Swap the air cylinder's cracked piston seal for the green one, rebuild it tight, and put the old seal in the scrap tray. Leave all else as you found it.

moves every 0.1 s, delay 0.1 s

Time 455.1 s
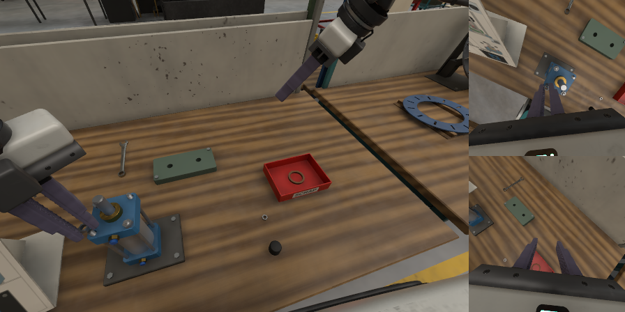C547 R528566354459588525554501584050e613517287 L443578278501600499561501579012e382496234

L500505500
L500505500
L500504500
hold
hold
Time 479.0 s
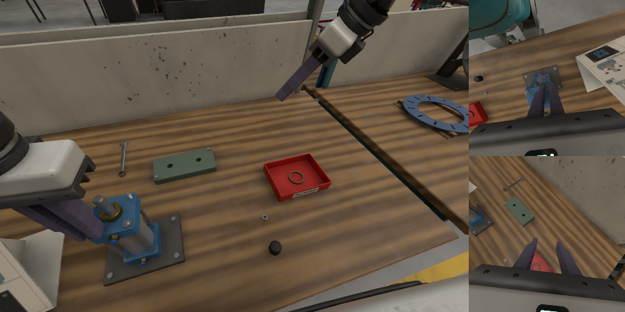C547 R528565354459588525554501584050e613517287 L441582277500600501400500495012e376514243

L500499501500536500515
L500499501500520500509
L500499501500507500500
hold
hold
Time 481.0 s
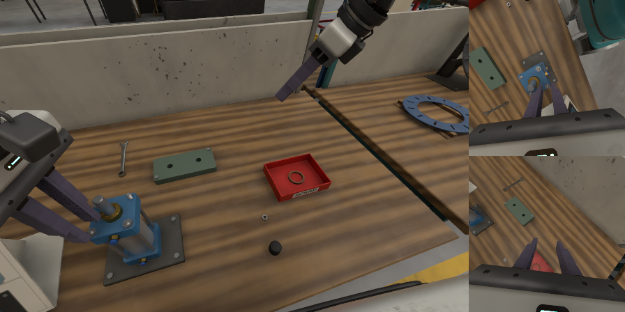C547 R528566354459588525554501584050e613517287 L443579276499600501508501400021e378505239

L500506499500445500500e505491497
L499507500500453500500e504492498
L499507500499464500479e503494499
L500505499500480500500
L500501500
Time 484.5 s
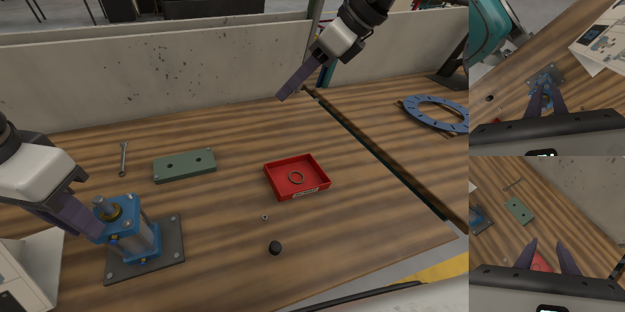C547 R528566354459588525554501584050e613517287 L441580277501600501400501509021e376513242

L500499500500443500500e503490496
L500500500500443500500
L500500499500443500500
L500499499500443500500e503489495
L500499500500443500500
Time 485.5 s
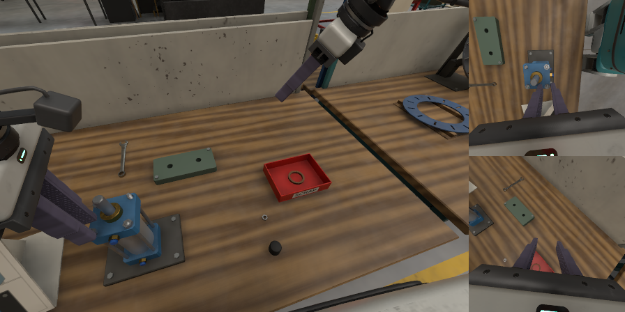C547 R528566354459588525554501584050e613517287 L443579276498600500549501413021e380502237

L500508500500464500479e504493499
L500504501500480500500
L500501501500493500500
hold
hold
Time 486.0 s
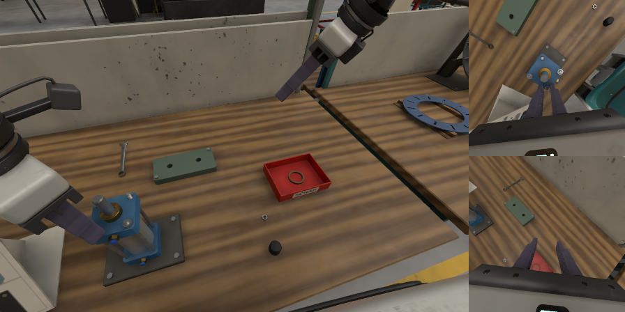C547 R528566354459588525554501584050e613517287 L444582277498600499588501452012e381499237

hold
L500500500500503500500
L500500500500514500500
L500500500500527500500
L500500500500539500500e496508502
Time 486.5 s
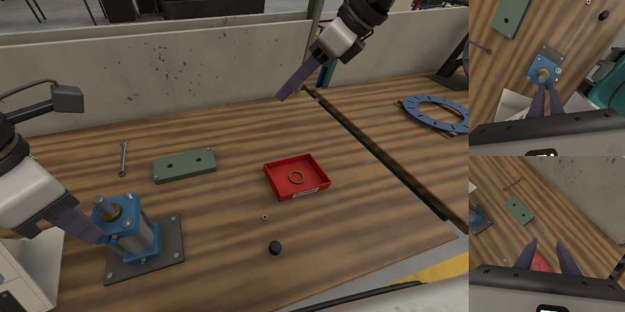C547 R528566354459588525554501584050e613517287 L444582277498600499580501439012e381500237

L500500500500548500500
L500500500500552500500e496509504
L500500500500553500500
L500500500500553500500e497509503
L500500500500552500500
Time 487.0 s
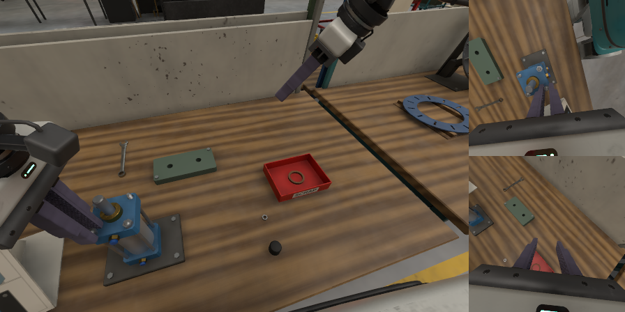C547 R528566354459588525554501584050e613516287 L443582276498600501498501400012e378505239

L500500500500552500500e497509503
L500500501500553500500
L500500501500553500500e497508503
L500500501500553500500
L500500501500553500500e497507502
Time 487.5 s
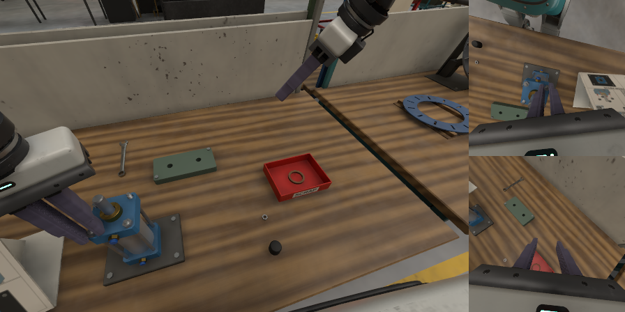C547 R528565354459588525554501584050e613516287 L442582276500600502414500449012e377510241

L500500501500551500500
L500500501500543500500
L500500501500534500500e499503501
L500500501500526500500
L500500501500521500500
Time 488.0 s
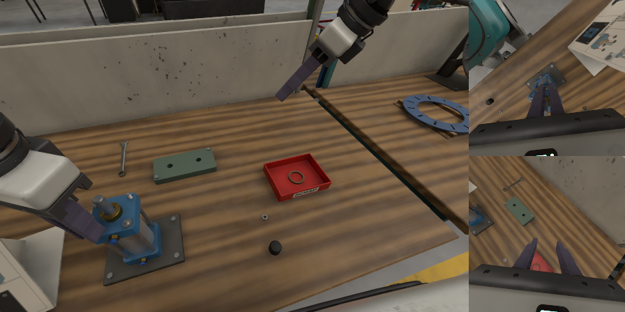C547 R528566354459588525554501584050e613517287 L441582277501600501404500527012e376514243

L500500501500517500500
L500500501500514500500
L500500501500508500500
L500500501501503500500
hold
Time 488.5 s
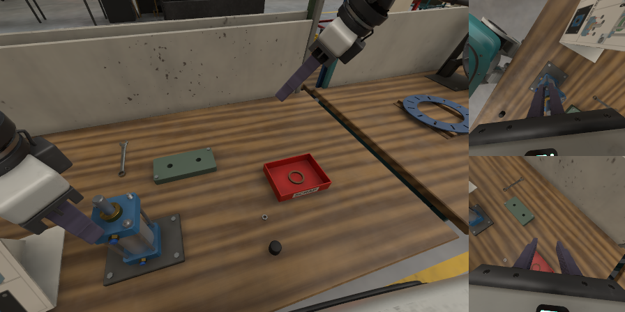C547 R528566354459588525554501584050e613517287 L441582277501600500413501549012e376515243

hold
L500500501500501500514
L500500501500500500510
hold
L500500500
L500495499
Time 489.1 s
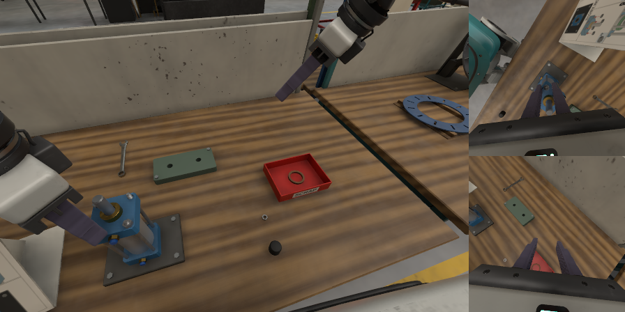C547 R528566354459588525554501584050e613516287 L441582277501600501413501549026e376515243

L500488499
L500488500
L500494500e498509504
Le497520509
Le498522510
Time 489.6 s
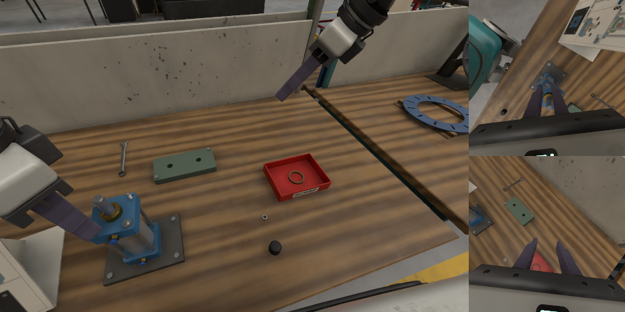C547 R528566354459588525554501584050e613517287 L441578277501600501413501550022e375516243

Le498522509
Le500522510
Le501522510
L500500500500500500504e503520510
L504486502500496500500e505503510
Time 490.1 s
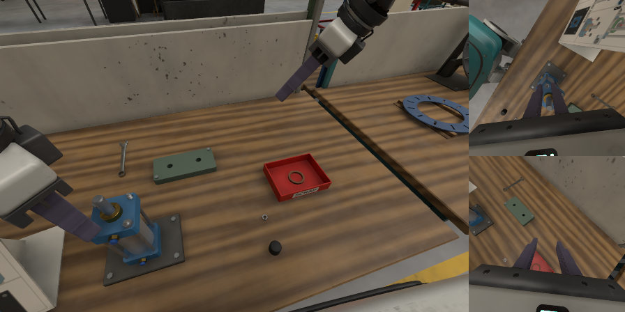C547 R528566354459588525554501584050e613516287 L441578277501600501413501549022e375528248

L511468503500489500500e511482513
L524466507500476500500e521473522
L536476512500462500500e529471528
L544491515500453500500e535472530
L548505516500449500500e537478529
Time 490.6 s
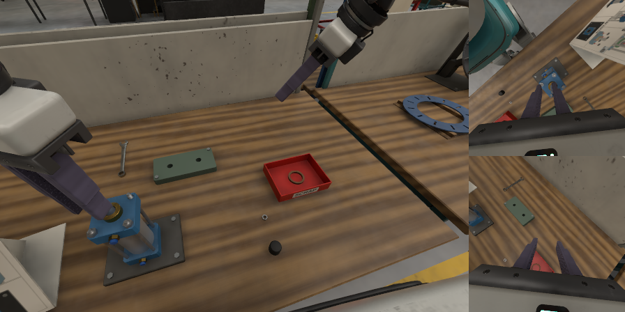C547 R528566354460588525554501584050e613517287 L451565280501600502401501515026e384520258

L549520516500448500500e538486528
L548532517500448499500e539494527
L547539518501450499500e539498525
L546542517501452499500
L544544515501453499500
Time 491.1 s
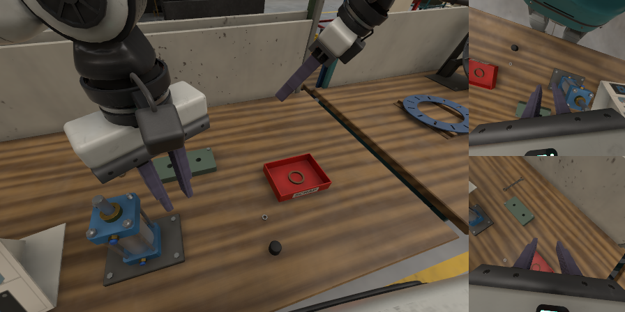C547 R528566354460588525554501584050e613516287 L478577288498600501432500427026e406513274

L543546513501453499500
L543547513501453499500e544512517
L544546514501453499500
L544545515501453499500
L543544515501454499500
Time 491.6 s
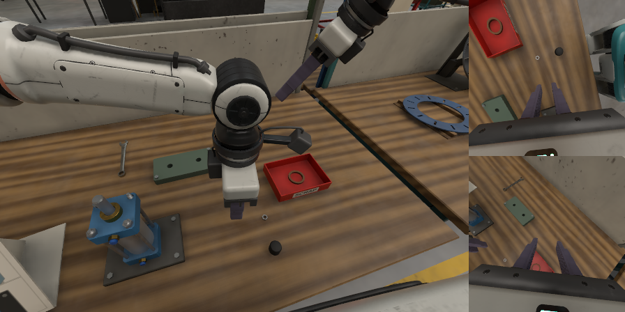C547 R528566354460588525554501584050e613516287 L503602296497600500515500401026e431520285

L536537513501461499500
L526528510501472499500e529515501
L515518506501484499500
L506509502
L501504500
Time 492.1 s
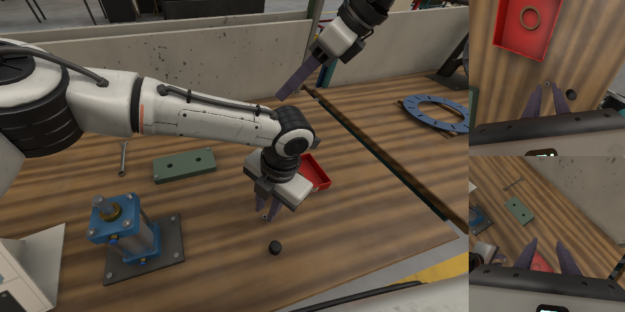C547 R528565354460588525554501584050e613516287 L521619303498600499570501429026e451529287

L499501500500500499500
hold
L500500500
hold
L500504500
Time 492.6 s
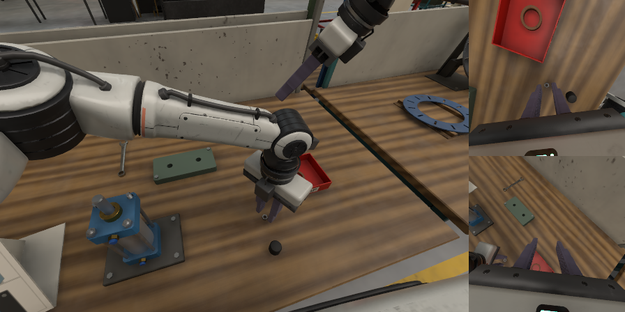C547 R528565354459588525554501584050e613516287 L521620303499600499571500430026e450530287

L499509500
L499511501500499500500
L499511501
L499509500
L499506500
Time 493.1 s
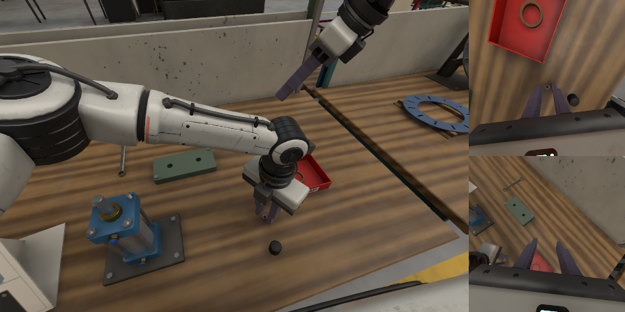C547 R528565354459588525554501584050e613516287 L520624303499600499572500430026e450533288

hold
hold
L501500500500500500474
hold
L500500500
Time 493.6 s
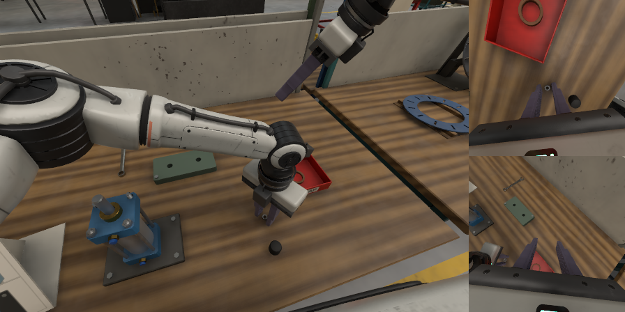C547 R528565354459588525554501584050e613516287 L520626303499600499572500430026e451534288

hold
hold
hold
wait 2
L500493500
L500484499500499500500
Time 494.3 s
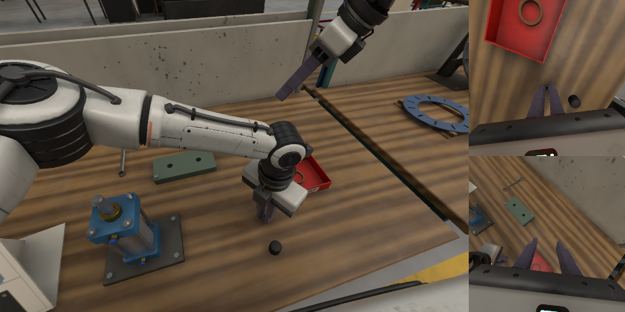C547 R528565354459588525554501584050e613516287 L520626303499600499572500430012e451534288

L496471499500496500500e493479498
L491459498500493500500
L479452497500485501500
L468451495499477501500
L461453494499473500500e460465488
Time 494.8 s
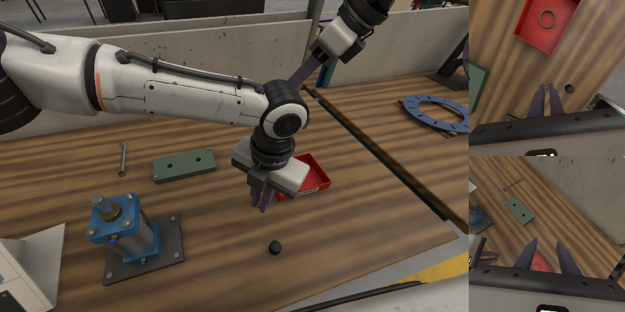C547 R528565354459588525554502584050e613516287 L514605302499600500583501444012e444522286

L457456493499470500500
L455457493499469501500
L453459493499468501500
L450464494499465500500
L446472493499463500500e456481469
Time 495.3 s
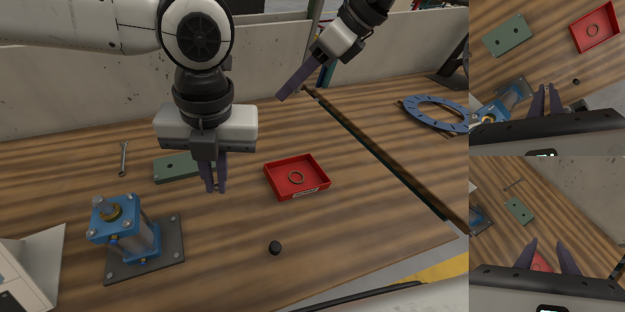C547 R528566354459588525554502584050e613517287 L489581299500600499600500500012e420505277

L445484492499462501500e458485467
L446495491499461501500e460493468
L449500491499462501500e463498469
L453501492499466501500e468500470
L465502495499475501500e478502478
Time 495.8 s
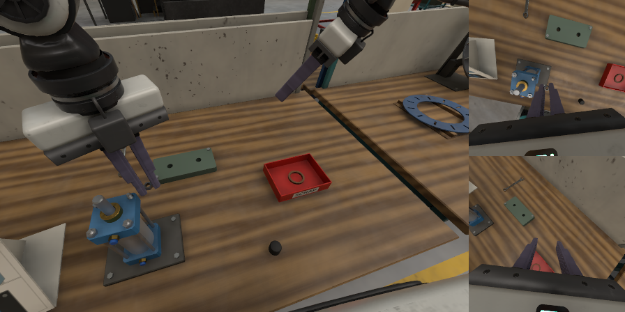C547 R528566354459588525554502584050e613517287 L460576295501600499575500566012e396499259

L479503497499485501500e487502487
L490503500500493501500
L497503501
hold
hold
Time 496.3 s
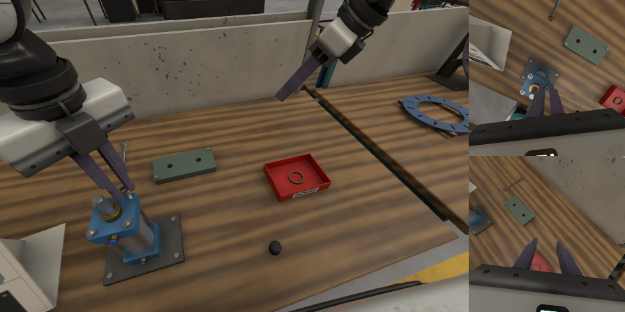C547 R528566354459588525554501584050e613517287 L452577294501600499560501580012e389500252

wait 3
L501502501
L502505502
L501506501
L501505500
L501505500
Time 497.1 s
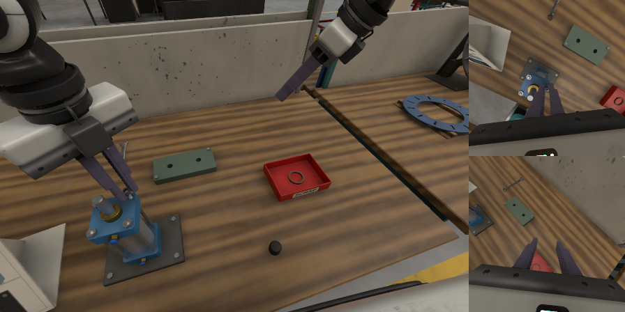C547 R528566354459588525554501584050e613517287 L452579295500600499561501580012e390501253

L501504500
L500503500
hold
hold
hold
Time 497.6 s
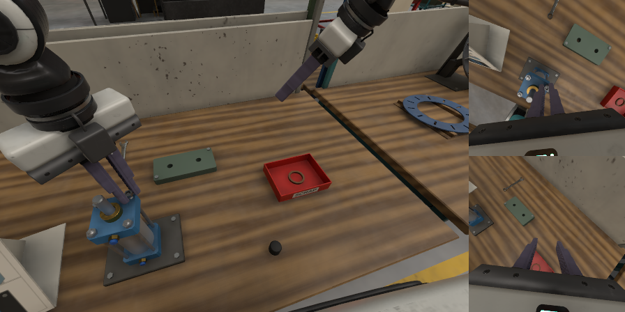C547 R528566354459588525554501584050e613517287 L452581295500600499561501580012e390501254

L501501500
L500502500500502499500
L501502500500514499500
L501501500500529499500
L501501500500543500500e497509503
L501501500500553500500
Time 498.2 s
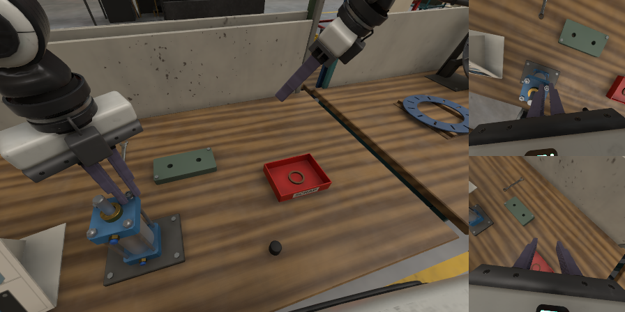C547 R528566354459588525554501584050e613517287 L452581294500600498577501564012e389503254

L501501500500557500500e496511504
L501502500500558500500
L501502500500558500500
L501501500499558500500e497511504
L501502501499558500500
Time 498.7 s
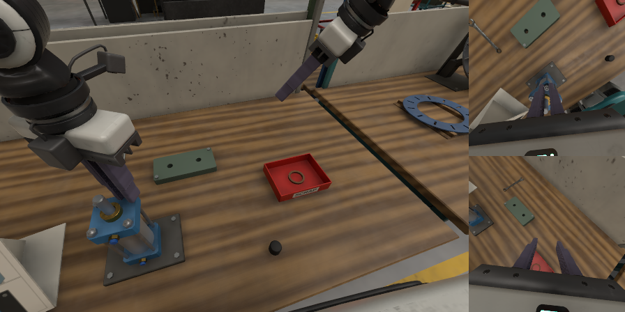C547 R528565354459588525554501584050e613517287 L453581294498600499593501465012e387510256

L501502501500558500500e498510504
L501502501500557499500
L501501501500558499500e498510503
L501501501500558499500
L501501501500558500500
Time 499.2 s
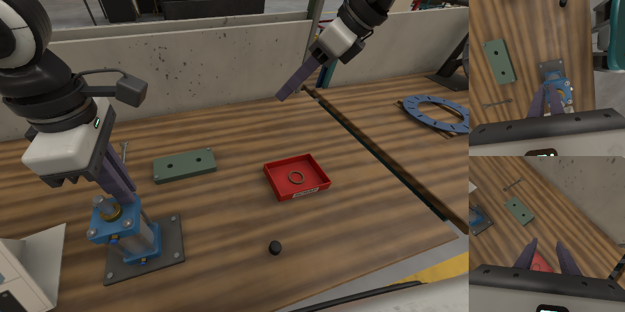C547 R528566354459588525554501584050e613517287 L452581293498600500511501401012e386515258

L501501502500558500500e500507503
L501501502500558500500
L501501502500557500500
L501501502500556499500e500509503
L501501502500548499500
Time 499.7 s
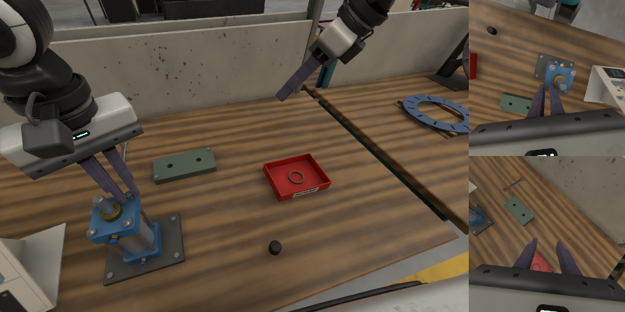C547 R528566354459588525554501584050e613517287 L451581293499600501416500445012e385520260

L501501502500537500514
L501501502501521500509
hold
hold
L500500500
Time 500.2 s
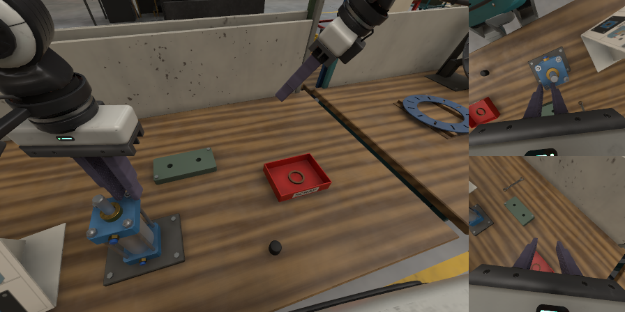C547 R528565354459588525554501584050e613516287 L451581294500600502400500498026e385523261

L500494499500495500500
L500489499500488500500
L500492500500472500500e501489497
L500497500500457500500e501490497
L500500500500451500500
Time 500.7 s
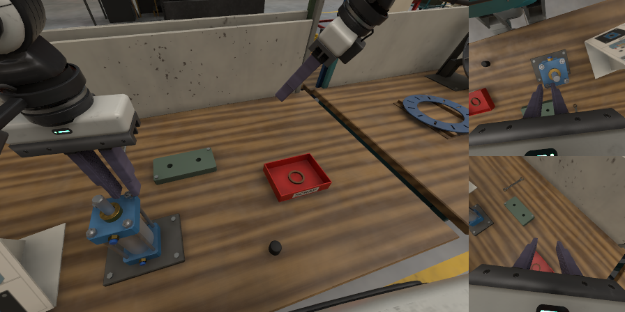C547 R528565354459588525554501584050e613516287 L451578294500600502403500476021e385520260

L500500500500451500500e500492497
L500500500500450500500
L500500499500450500500
L500501499500450500500e500491496
L500500500500450500500
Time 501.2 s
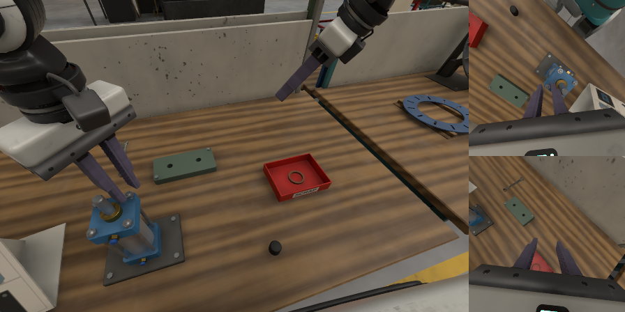C547 R528566354459588525554501584050e613516287 L452579293498600501472501404021e386515258

L500500500500450500500
L500501500500453500500e501491496
L500504500500467500500
L500507500500482500479
L500506500
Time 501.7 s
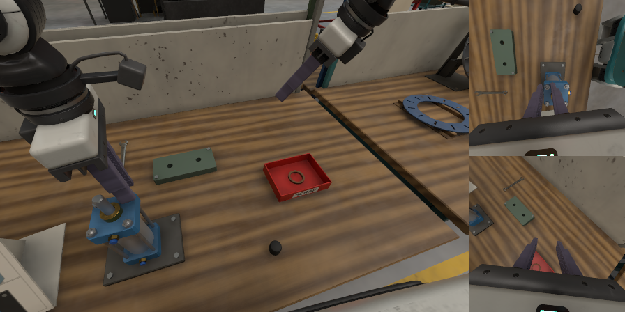C547 R528566354459588525554501584050e613516287 L453579293498600500546501411021e386511257

L500503500500498500500
hold
hold
hold
L500500500500503500500
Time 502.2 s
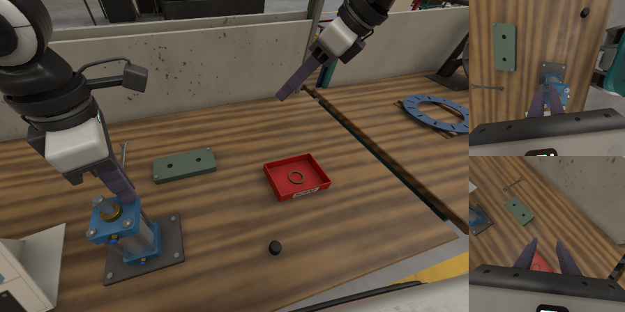C547 R528565354459588525554501584050e613516287 L453581293498600500552501414012e386512258

L500500500500515500500
L500500500500528500500
L500500501500541500500e498506502
L500500501500550500500
L500500501500554500500e498508502
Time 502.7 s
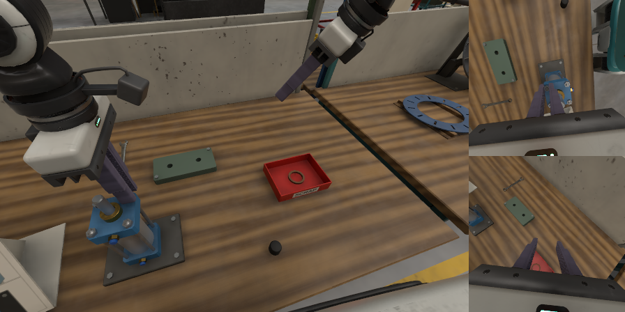C547 R528566354459588525554501584050e613517287 L452581293498600500514501401012e386514258

L500500501500555500500
L500500501500555500500
L500500502500555500500e499508503
L500500502500555500500
L501500502500555499500e499507502
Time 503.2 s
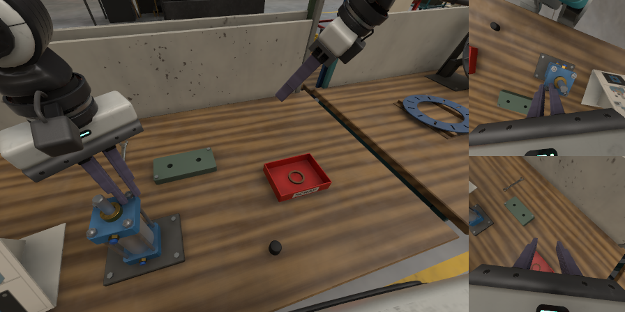C547 R528565354459588525554501584050e613517287 L451581293499600501421500439012e385519260

L501500502500555499500
L501500503501553499500
L502500503501545499500e500507502
L502500503501535499515
L502500503501520499509
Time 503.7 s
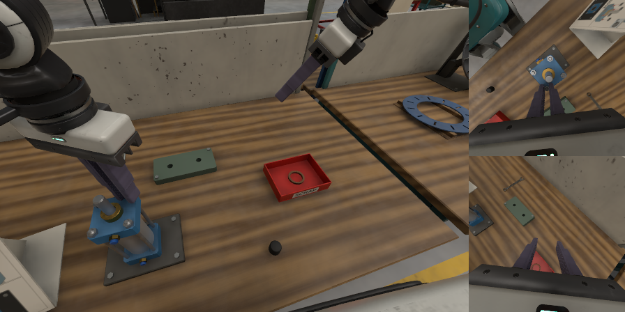C547 R528566354459588525554501584050e613517287 L450581294501600501405500532012e385524261

hold
hold
hold
L500500500500500500500
L500500500500498500500
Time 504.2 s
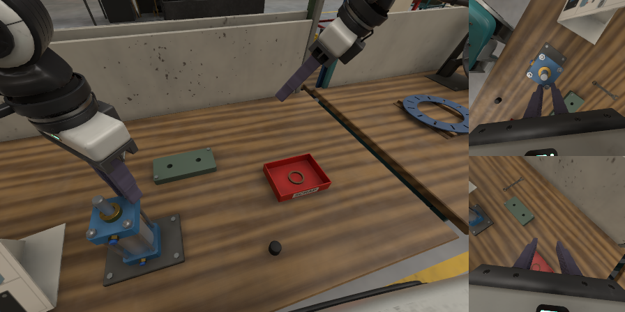C547 R528566354459588525554502584050e613517287 L451581294502600501413501549021e385524261

L500497500500485500500
L500495499500471500500e500491497
L500494499500457500500e501489497
L500494499500448500500e502488497
L500496500500444500500e501489497
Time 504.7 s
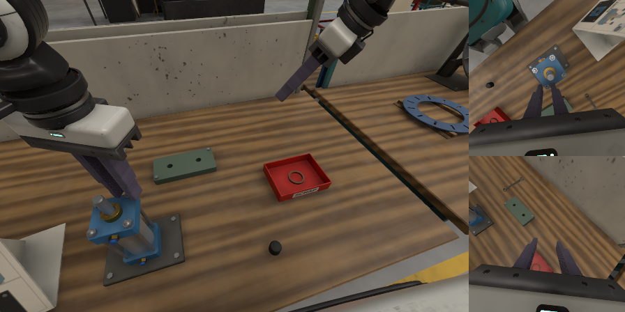C547 R528566354459588525554501584050e613517287 L451579294501600502400501509021e385521260

L500499500500443500500e501490497
L500500500500443500500
L500500500500443500500
L499500500500443500500e502489496
L500500500500443500500
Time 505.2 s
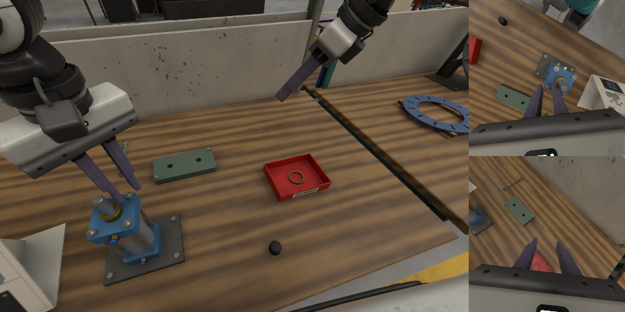C547 R528566354459588525554501584050e613517287 L452578293499600502445501416021e385516259

L500500500500444500500
L501501500500444500500e502490497
L500503500500443500500
L500504500500444500500e503490497
L500506500500453500500e502492497
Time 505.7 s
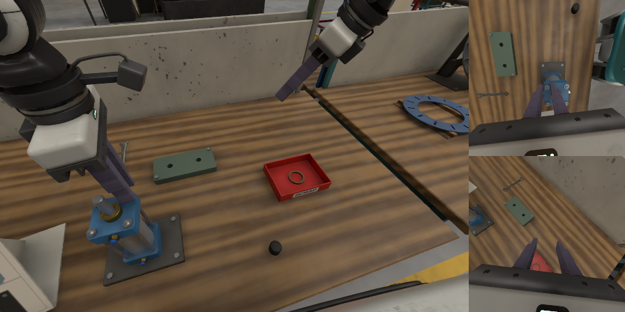C547 R528566354459588525554501584050e613517287 L453579293498600500549501413021e387511257

L500506500500464500479e501495498
L500504500500480499500
hold
hold
hold
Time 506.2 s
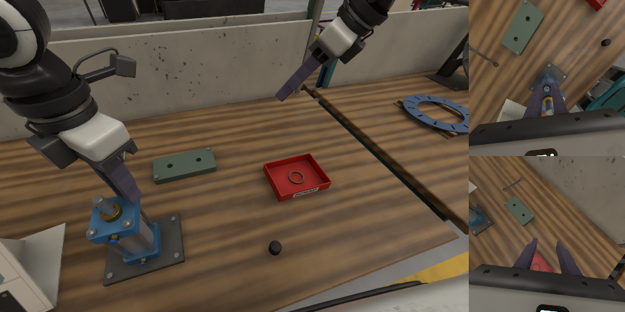C547 R528566354459588525554501584050e613516287 L453581294499600499587500451021e387508256

hold
hold
hold
L501500500500514500500
L501499500500530500500
L501499500500543500500e500507504
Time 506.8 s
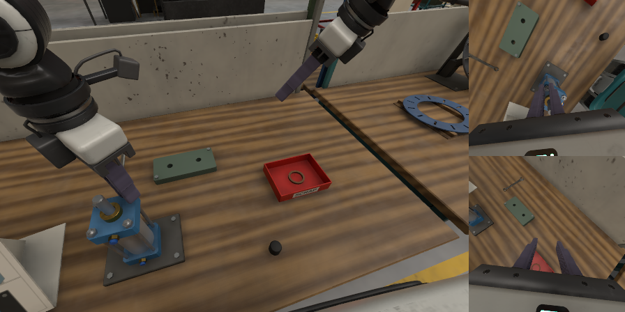C547 R528566354459588525554501584050e613516287 L453581294499600499579501439012e387509256

L501499500500553500500
L500500500500556500500e499509504
L500500501500556500500
L500500501500557500500
L500500501500557500500e498508502
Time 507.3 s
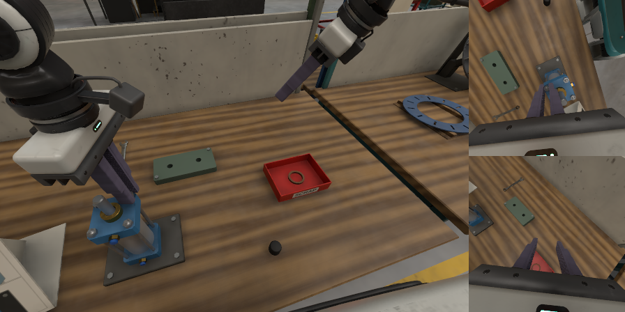C547 R528566354459588525554501584050e613517287 L452582293498600500489500401012e386514258

L500500502500557500500
L500500502501557500500
L500499502501557499500e498508501
L500499502501556499500
L501499503501556499500
